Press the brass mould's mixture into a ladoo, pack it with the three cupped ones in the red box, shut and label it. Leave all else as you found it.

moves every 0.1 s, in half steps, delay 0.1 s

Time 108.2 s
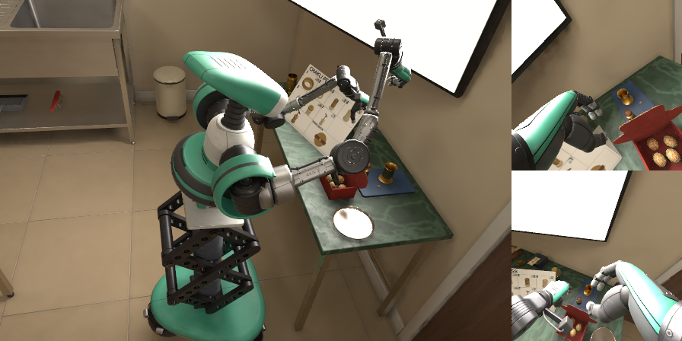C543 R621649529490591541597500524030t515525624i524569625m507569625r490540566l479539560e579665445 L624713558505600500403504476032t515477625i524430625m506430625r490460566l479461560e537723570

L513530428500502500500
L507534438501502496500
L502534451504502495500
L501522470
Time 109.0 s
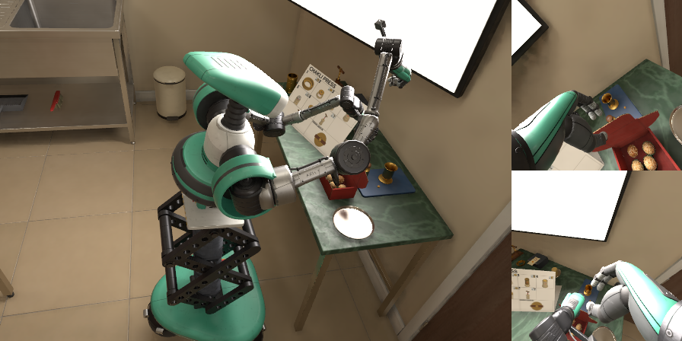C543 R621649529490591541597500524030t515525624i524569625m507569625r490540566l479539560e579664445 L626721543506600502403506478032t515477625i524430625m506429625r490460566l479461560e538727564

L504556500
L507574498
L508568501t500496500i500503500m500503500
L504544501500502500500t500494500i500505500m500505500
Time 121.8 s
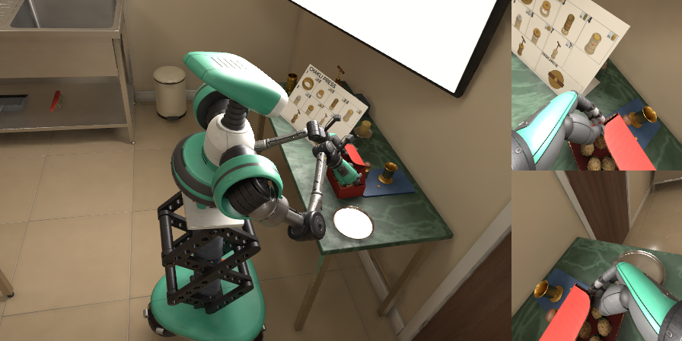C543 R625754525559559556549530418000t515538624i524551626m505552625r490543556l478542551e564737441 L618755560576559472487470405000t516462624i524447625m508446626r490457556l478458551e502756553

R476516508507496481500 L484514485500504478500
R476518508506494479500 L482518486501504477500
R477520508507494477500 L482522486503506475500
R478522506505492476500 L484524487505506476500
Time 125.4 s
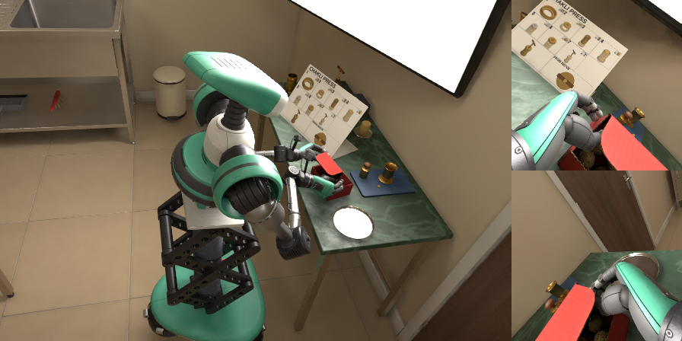C543 R609763522575533558561501421000t514538624i524551626m507551625r490543556l478542551e554748431 L596762556591533476474499403024t515473624i524434625m506434625r490460566l479461559e462757544

L443480518e443476520
L447478537e447470537
L467456541e468474550
L488430530e494482554
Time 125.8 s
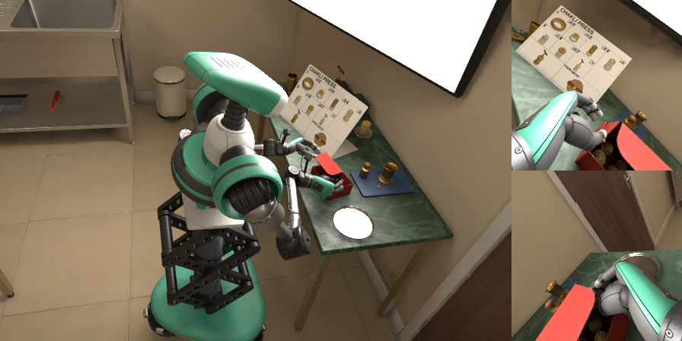C543 R609763522575533558561501421000t514538624i524551626m507551625r490543556l478542551e554748431 L586756562591533475474499403024t515473624i524434625m506434625r490460566l479461559e452751551

L501410513e515488555
L508408501501502503500t500503500i500497500m500497500e530492559
L534442490506518517500t500508500i500492500m500491500e562484593
L562486484512536535500t500513500i500487500m500486500
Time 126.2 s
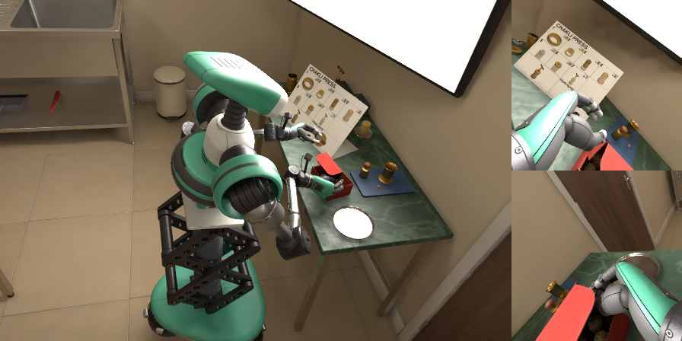C543 R609763522575533558561501421000t514538624i524551626m507551625r490543556l478542551e554748431 L587740563590534474473499404027t515474624i524432625m506432625r490460566l479461559e455749560

Rt500508497 L580510482515544543500t500516500i500484500m500484500
L583516481517546545500t500518500i500483500m500483500
L575516478517546545500t500518500i500483500m500483500
L567512477518548546500t500516500i500483500m500483500
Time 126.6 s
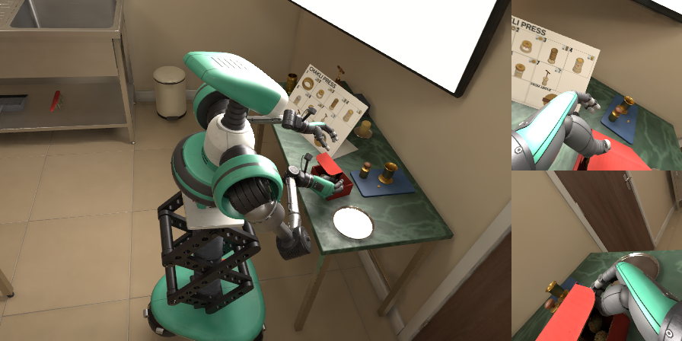C543 R609763522575533558561501421000t514538624i524551626m507551625r490543556l478542551e554748431 L602743558564562455445496416068t515494625i524412626m507411626r490460566l479461559e477742583

L559512476518548548500t500515498m500485499
L552510477516546547500i500493499
L543510474517546545500i500496499m500496500
L534510473517546543500
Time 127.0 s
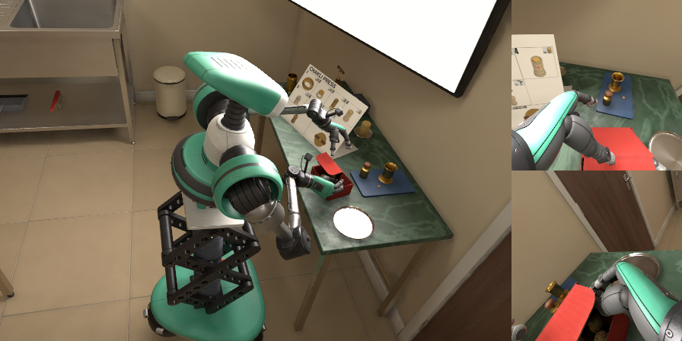C543 R609763522575533558561501421000t514538624i524551626m507551625r490543556l478542551e554748431 L613747553518584449422480440096t515511623i524396625m507394625r490460566l479461559e508731587

L528510472519546544500
L524512473518546546500
L522514472517544543500
L522518472518542542500
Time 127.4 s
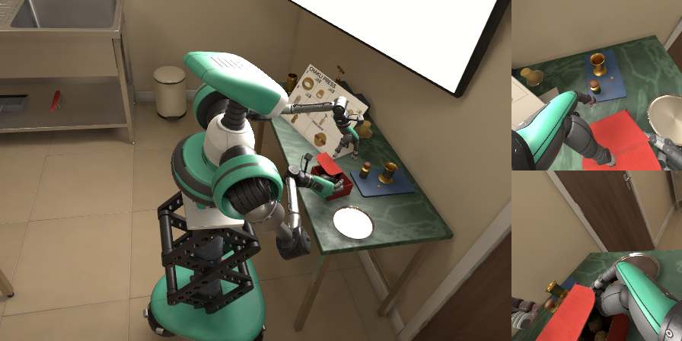C543 R609763522575533558561501421000t514538624i524551626m507551625r490543556l478542551e554748431 L616749548479589459416462461096t515512623i524396625m507394626r490460566l479461559e525725582

L519520473517538539500
L517520479515534534500
L513518484512530529500
L509514488510524523500
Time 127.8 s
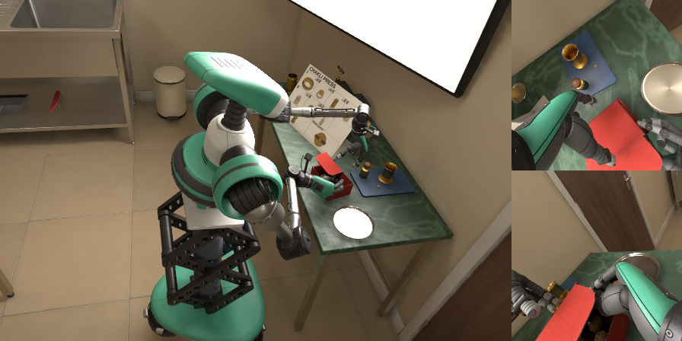C543 R609763522575533558561501421000t514538624i524551626m507551625r490543556l478542551e554748431 L619753544446582479421443479096t515512623i524396625m507394626r490460566l479461559e542715569

L505506493507514514500
L501502498
Rt501509497 L499500502
hold
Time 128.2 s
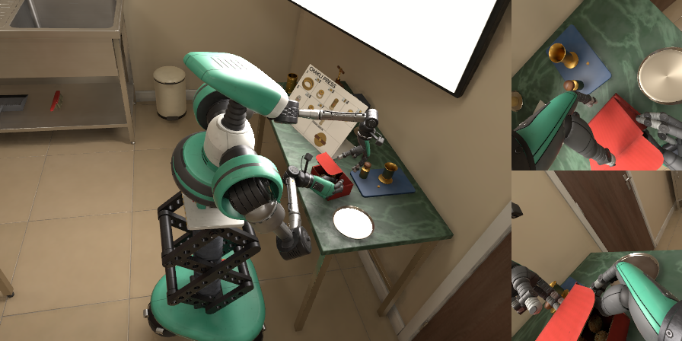C543 R609763522575533558561501421000t514538624i524551626m507551625r490543556l478542551e554748431 L619754543438577487425436483096t515512623i524396625m507394626r490460566l479461559e548710561

hold
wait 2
R501500503
hold
R500500500
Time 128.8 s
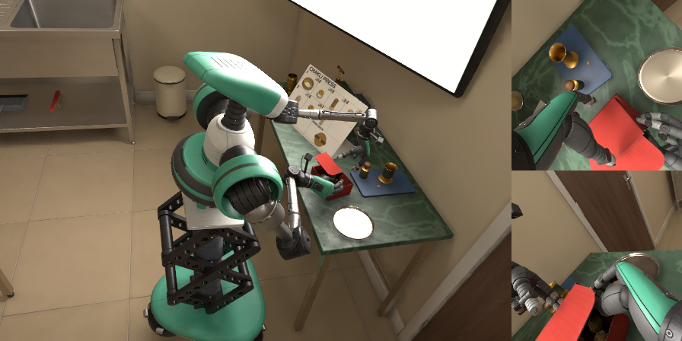C543 R609763522575533558561501421000t515538624i524551626m507551625r490543556l478542551e554748432 L619754543438577487424437483096t515512623i524396625m507394626r490460566l479461559e548710561

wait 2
Lt500501500i500497499
Lt500506498i499491496m499496498r500500503l500500501
Lt500514493i498484491m499488493r499493526l501501514
R500500500 Lt500519488i498480486m498483489r495460547l497484538
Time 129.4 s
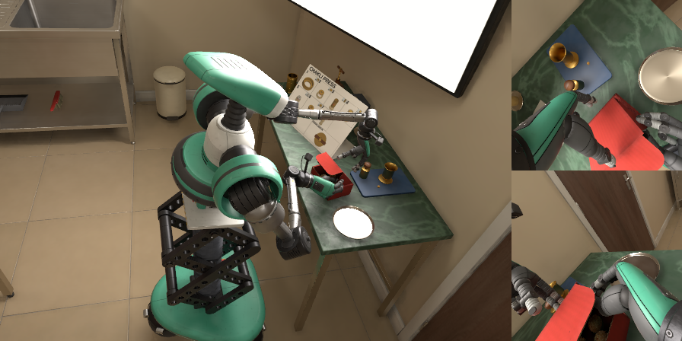C543 R609763522575533558561501421000t515538624i524551626m507551625r490543556l478542551e554748432 L619754543438577487424437483096t515516622i523391623m506392624r490460569l479461560e548710561

Lt502517487i498483487m498484488r495422537l492443541
Lt500510490i499489489r496423512l489417509
Lt500505495i500495494m499492493r501455494l493434485
Lt498502498r503484493l499472483
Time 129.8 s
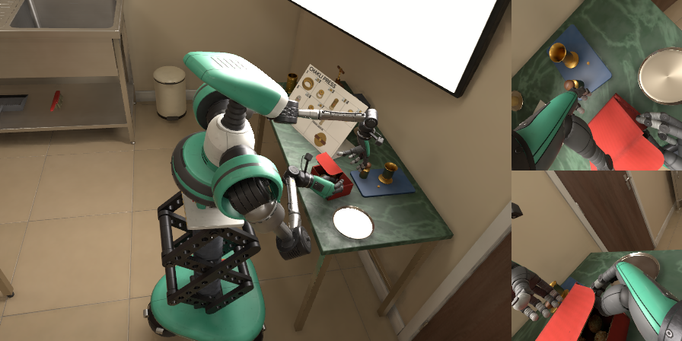C543 R609763522575533558561501421000t515538624i524551626m507551625r490543556l478542551e554748432 L619754543438577487424437483096t516535608i521372610m504374612r484389614l471407605e548710561

Lt500501499r503491494l501493493
Rt501513496i498493497m499496498 L491504501500494500500t500496504i500505504m500505504r502500501l502501501
Rt502517494i498491496m499494497 L476512501499484502500m500505504
L462520504499474502500t500496504i500504504m500505504
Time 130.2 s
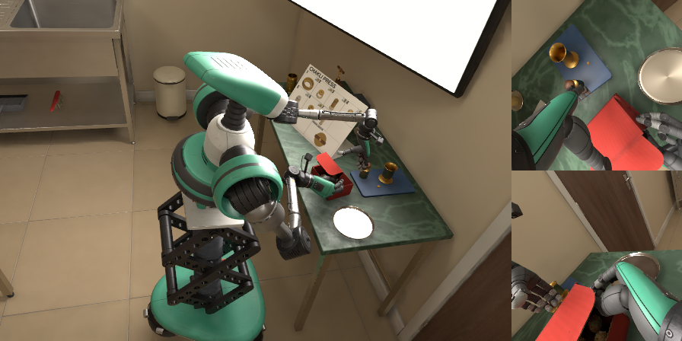C543 R609763522575533558561501421000t515538624i524551626m506551625r490543556l478542551e554748432 L619755543438577486425437482096t515536607i521372608m504371609r487372606l470378587e548711562

L457524505497470501500t500498500i500499500m501500500
L459528501499474502500t500495503i500501501m500501501
L468534494499486502500t500499501i500501500m500499500
Rt501509497i498495498m500497498 L478532491t500498502i500503502m500501501
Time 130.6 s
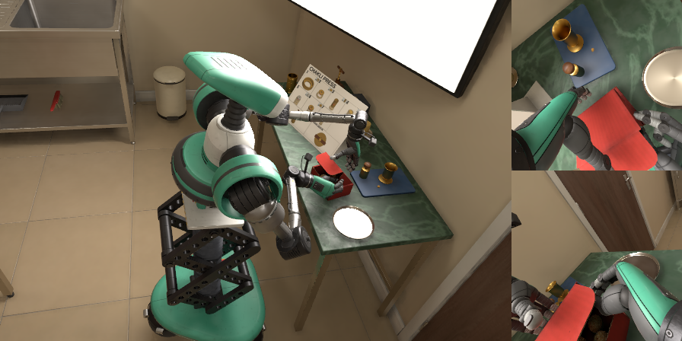C543 R609764522575533558561501421000t515539624i525550625m506550625r490543556l478542551e554748432 L611760543442577474430436469096t515531611i521375611m504375612r487376610l471380589e540719569

R500500500t500501500i500499500m500499500 L490518494t500502499i500501501m500501501l500499500
Rt500499500i500501500m500501500 L496504499t500499501l500500501
Rt500499500i500501500m500502500 Lt500501500
Rt500498500i500503500m500502500
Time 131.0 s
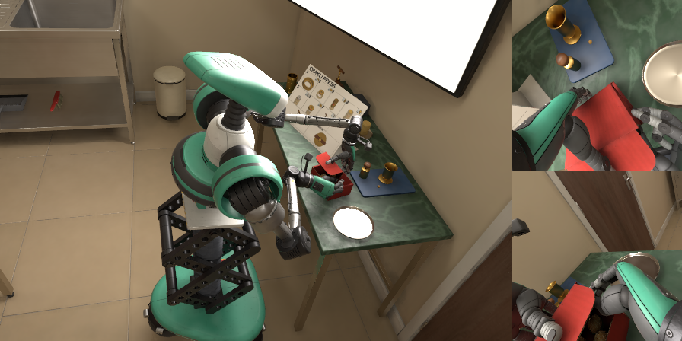C543 R609764522575533558561501421000t515537624i525551626m506551625r490543556l478542551e554748432 L608764542442577473431436467096t515530612i521377612m504376613r487376610l471379588e538722570

Rt500498500m500503500
Rt500492500i500511500m500510500r500499502l500499501
Rt500490500i500513500m500513500r500500504l500499503
Rt500493500i499510500r500499505l500499503
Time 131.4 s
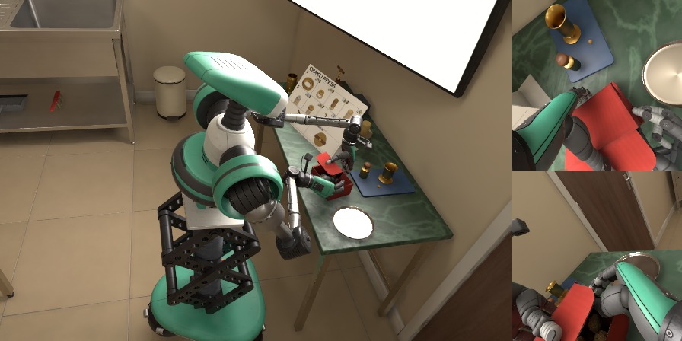C543 R609764522575533558561501421012t515532624i525559626m506558625r490542557l478541552e554748432 L608764542442577473431436467096t515531612i521377612m504376614r487376610l471380589e538722570

Rt500498500r500499503l501499505
Rr500497504
Rr500498504l500500503
R493496497l500500502 L500502500501500496500t500495503i500505504m500505504r500504504l501503504
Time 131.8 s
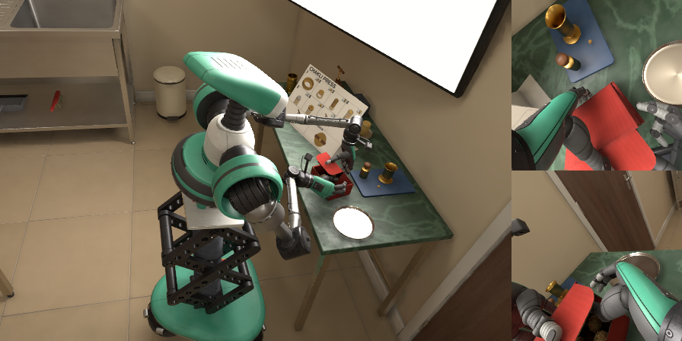C543 R609764522575533558561501421024t515527624i524566626m506566625r490540563l479540557e554748432 L608764542442577473431436468096t515531612i521377612m504376614r487376610l471380589e538722570

R480492490r500500502e483510489 L498504499504500491500
R467486480e475516482 L498506499508500486500t500499501i500505504m500505504r500505504l501504504
R457482472l500499501e474516474 L498508499508500484500t500500499i500501500m500501500r500506504l500504504
R459480462e467520463 L498508499507500483500t500496502i500502501m500501500
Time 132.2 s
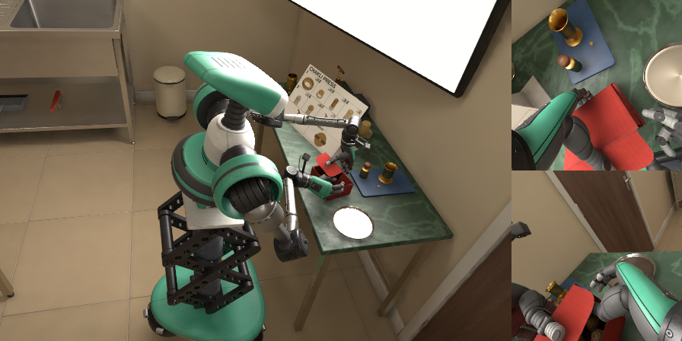C543 R605761519574533558561501421024t515527624i524566626m506566625r490540565l479540559e550750428 L608765542447582476426442465096t515529614i521381616m504380618r487381614l472385594e535724572

R474482447e455524450 L500508500506500485500m500500499
R481480445491496494500t500505500i500494500m500495500e463516440 L501508503506500485500t500494503i500503502m500502501r500503501l500502502
R477476461471482482500 L502510501506500485500t500494503i500504502m500503502r500503502l500503502
R473474481453472471500t500505500i500493500m500495500 L502508501504500489500t500495502m500503502r500503502l500503502
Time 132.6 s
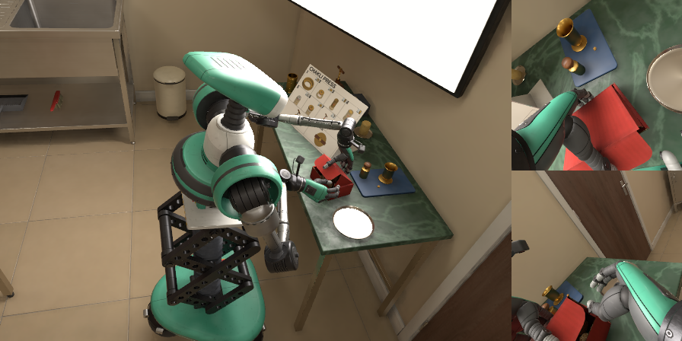C543 R598757509574534559564495423019t515530624i524563626m506564625r490540566l478539559e544753416 L608766542457588480420452463096t516525616i521384618m504382618r487385617l472388597e531726575

R474478496447468466500t500505500i500493499m500495500 Lt500495502i500503501m500503501r500503502l500502501
R477484504447468466500t500504500i500493499m500495500e533472459 Lm500502501r500502501
R479486509447468466500t500505500i500494500m500495500e536468463 Li500502501
R484490513449468467500t500505500i499495500m500495500e535466466 Lr500502501
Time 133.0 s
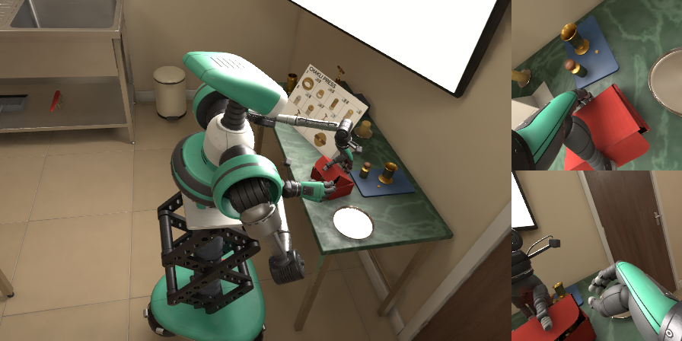C543 R593753508569540561572454449005t515536624i524554625m506557625r490540566l478539559e550747407 L608767542460590481418456463096t515520618i521386618m504385619r487387618l473394601e530726575

R487494516449468467500t500505500m500495500e533466472 L501502498502498501500i500502501
R489496522447468466500t500505500m500495500e532466478 Lr500503501
R492498527447470466500t500504499i500498499m500498499e534468485
R493500529450472468500t501510496i499495498m500496497r500501498l501501498e533468494 Lt502500500
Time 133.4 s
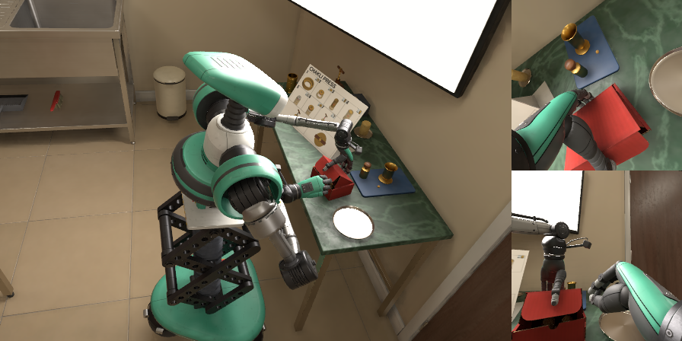C543 R590752512566546560566427483000t515540625i523551625m506552626r490540566l478539559e555742403 L609767542461590482418457462096t515520618i521386619m504385620r487387619l473394601e530726575

R494502532455474472500t502516494i498492497m499493496r500500497
R495502530460476476500t502517493i498492497m499492496r500500497l501501497
R497502525465480480500m499493497r500500497 L500502500r500502501
R498502516474484483500t502515494r500500497l500500498
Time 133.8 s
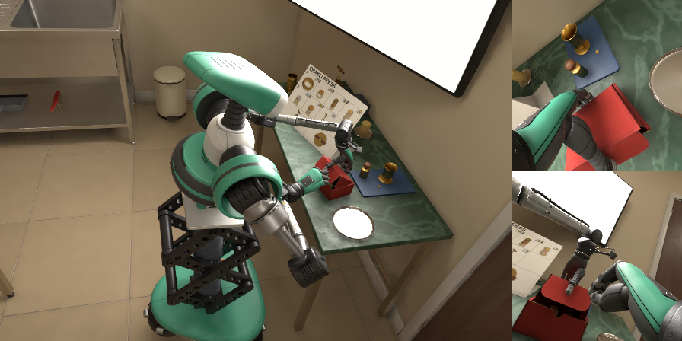C543 R588752518566551556548415521000t515544624i524550625m506550624r490540563l479540557e561736403 L609767542460590482418457462096t516520618i521386619m504385620r487388619l473394601e530726575

Rr500500497l500500498
Rr500500497l500500498 Lt499500500
Rr500501497l500501498
Rl500501498
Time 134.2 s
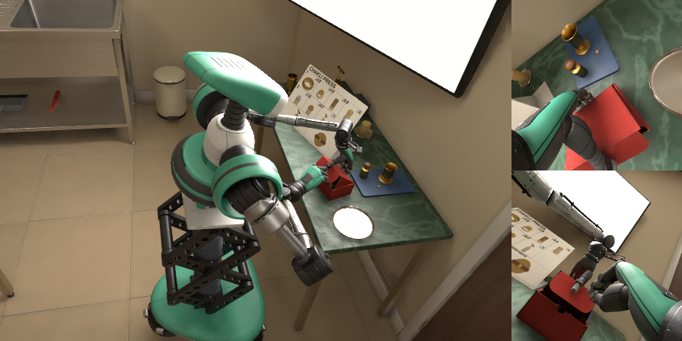C543 R588753520566553554540415534000t515544623i524550625m506550624r490540559l479540554e563734402 L609767542460590482418457462096t516520618i521386619m504385620r487387619l473394601e530726575

R502502501l500501498
R513514510r499501499l500501498
R526526517499498502500r499501499
R533532520r500501499e510498517 Lt501500500i499502501
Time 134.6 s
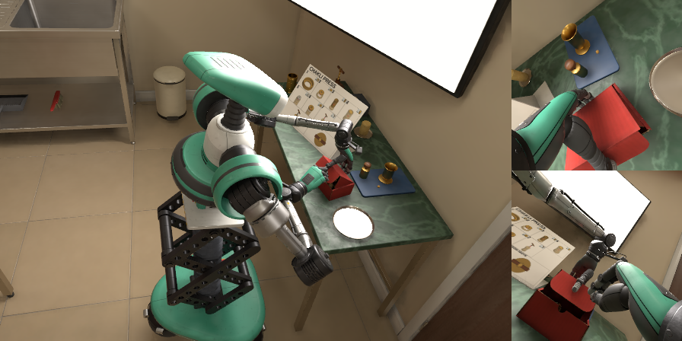C543 R591756522565553554540415534000t515544623i524550625m506550624r490542557l478542551e563735404 L609767542460590482419457462096t515520618i521386619m504385620r487387619l472394601e530726575

R534530518500496500500r500501499
R529524514r500502499
R524516510 Li500502501
R519512507
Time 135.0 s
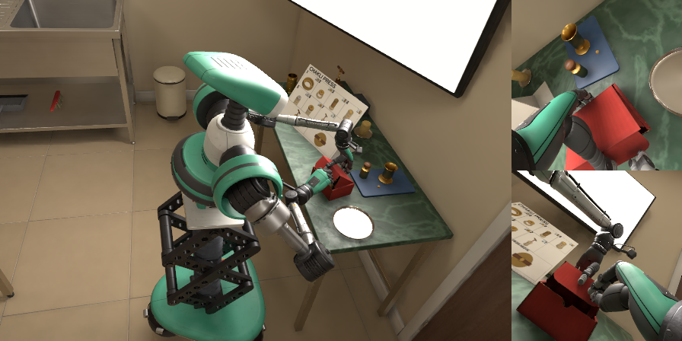C543 R596761524564553556540415535000t515544623i524550625m506550624r490543556l478542551e565734407 L609767542460590482418457462096t516520618i521386619m504385620r487388619l472394601e530726575

R515512506 Lt499498501i500504502m500502501l499500500
R509510504
hold
Lt500498501i500504502m500502501r500503501
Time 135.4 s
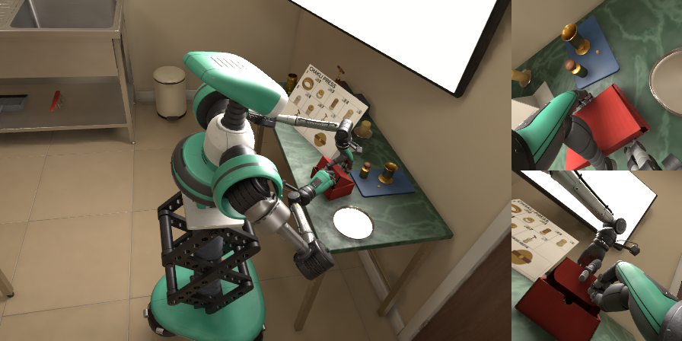C543 R599763526564553556540415535000t515544623i524550625m506550624r490543556l478542551e565735408 L609767542461590482418457462096t515519618i521387620m504386620r487388619l472396602e530726575

Ll500498499
R502500501
R504504501
R508510501500498500500 L500502500499500502500
R510512502
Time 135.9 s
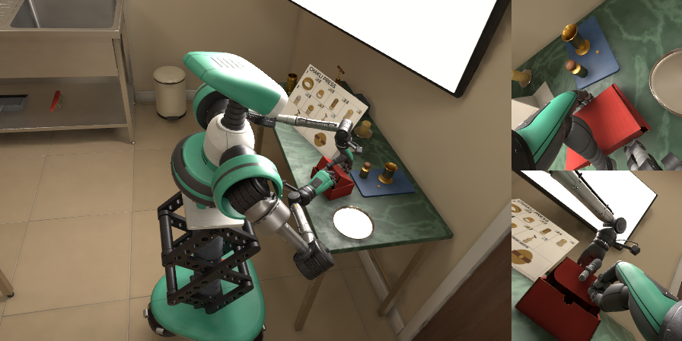C543 R599763526564553556540415535000t515544623i524550625m506550624r490543556l478542551e565735408 L609767542461590482418457462096t515519618i521387620m504386621r487388619l472394601e530726575

R507510503 L500504500500500500500
R501510503 L496512499506500490500
R498514499 L494520500511500477500
R496512499 L494522500512500475500
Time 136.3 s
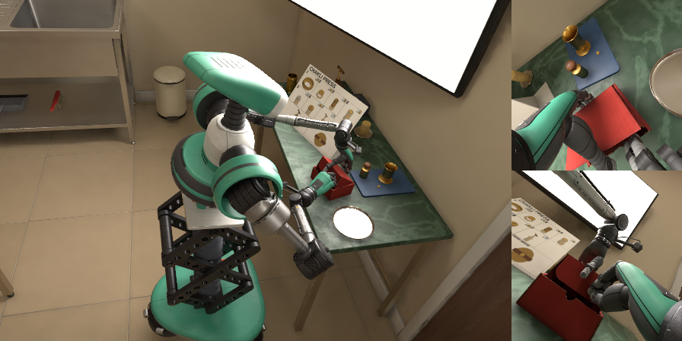C543 R600766526564553556540415535000t515544624i524549625m506549624r490543556l478542551e565736409 L609768542466593485416463461096t516519618i521387620m504387621r487389619l472394601e527728577

R496510499 L496520499510500480500e476508516
R496508499 L498520499508500484500
R496506499 L498518499508500486500
L498514499504500491500
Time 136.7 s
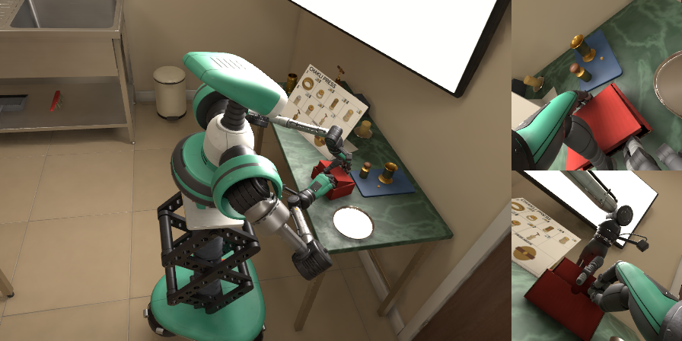C543 R599768525564553556539415535000t515544624i524549625m506549624r490543556l478542551e564736409 L609771542480598492412478459096t516519619i521387620m504387621r487389619l472394601e523729579

R498502499
hold
hold
hold
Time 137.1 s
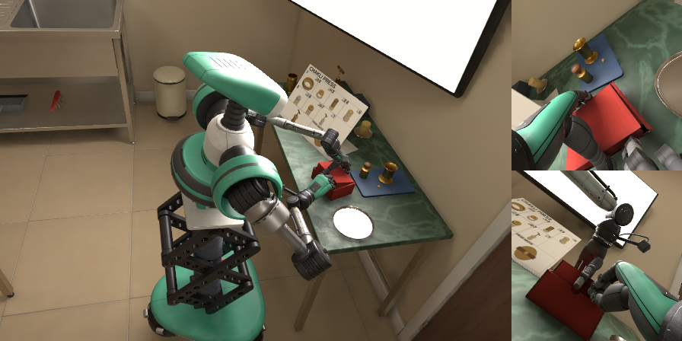C543 R599768525564553556539415535000t515544624i524550625m506550624r490543556l478542551e564736409 L609772542485599494411484458096t516519619i520387620m504387621r487389619l472394601e521730580

hold
R493494495 Lt498499500
R485486488e503490486 L499506502500500500500
R480480479 L497512501505500493500
R477478476 L497516501507500488500
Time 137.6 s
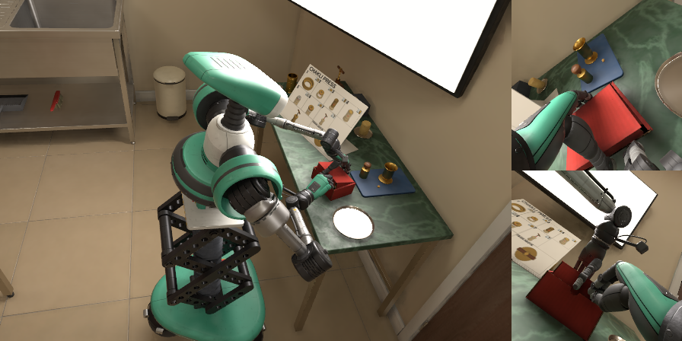C543 R596766523564553556539415535000t515544624i524550625m506550624r490543556l478542551e564735406 L609772542486599494410485458096t516519618i521387620m504387621r487389619l472394601e521730580

R477480478 L498514499506500491500
R479482483 L497510501t498499501i501502501
R485478490 Lt499500500i500501500r500501500
R490474494 L499502502t500501500i500501500m500499500r500499500
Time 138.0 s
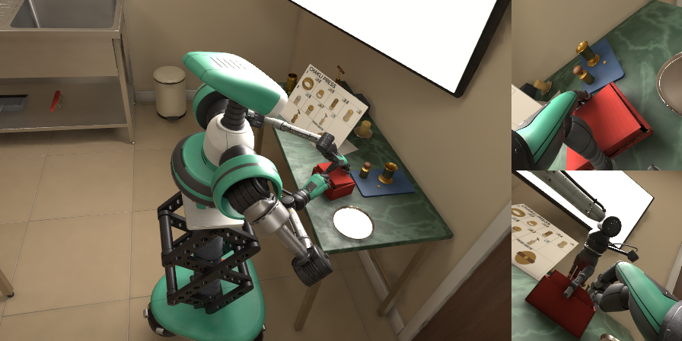C543 R592762519564553556539415535000t515544624i524550625m506550624r490543556l478542551e563734402 L608774542492600498410492458096t515519618i521387620m504388621r487390620l472394601e519731581

R494468498 L502482501t501501499i500500499m500498499r500498499l500498499
R498464499 L506456502t500501500i500499500m500501502r500499500l500502501
R500458500e511484494 L508430501i500498499m500504503
R503460503499502502500t502514494 L505422504t499501500i500498499l500501501
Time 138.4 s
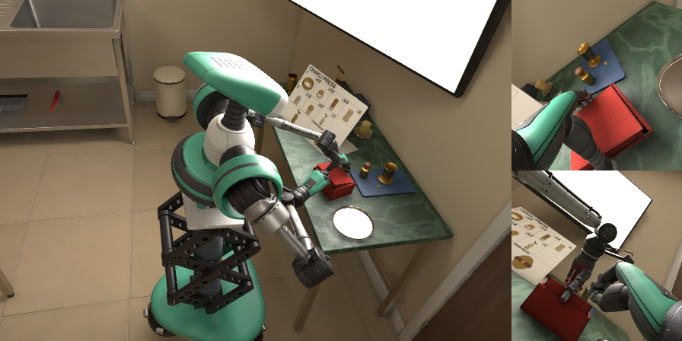C543 R591755518564553556540415535000t515544624i524550625m506550624r490543556l478542551e564732400 L609768542491600497410491458096t516521618i521385619m504387622r487388619l472396602e521729581

R511488528489510513500t501504497i499500499m500502499r500499502l500499501 L501424524499500497500i501500500m500503501r500501500l499497498
R517524554480518524500t500486501i501514501m501517501r500498505l501499503 L497436551499502497500t500494502i500504502r500502501
R521540573474524533500t500475501i502526501m501521501r500496507l501497506e513524602 L494446569498502499500t500497502i500502501m500502501r500503502l500499500
R522542575475524535500t500474501i500522500m500522501r500498507l501498507e510518611 L495452573498502499500t500495503i500504503m500503502r500504502
